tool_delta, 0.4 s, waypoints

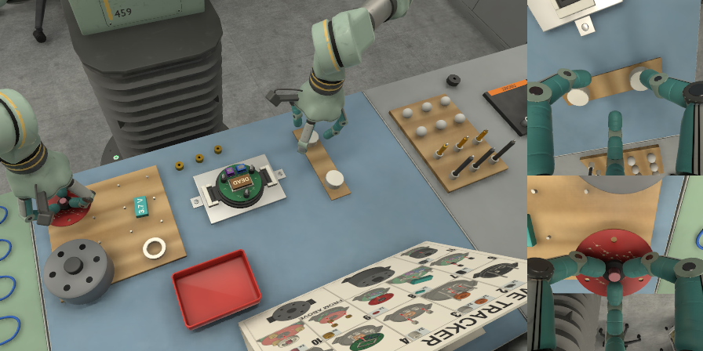R -315 656 312, 1 100 0, -99 1 11, 21, tips 0 -20 132, 16 9 133, -15 8 132. L 150 630 480, 1 100 0, -59 0 81, 60, tips 0 39 146, 32 -19 146, -32 -19 146. Base. Camera 721, 7 86 51, 100 -8 0

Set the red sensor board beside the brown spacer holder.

R508523552499500500485t500504498i494497496m505497497 L610518491500501515502t500500500i501499500m498499500 B500500500
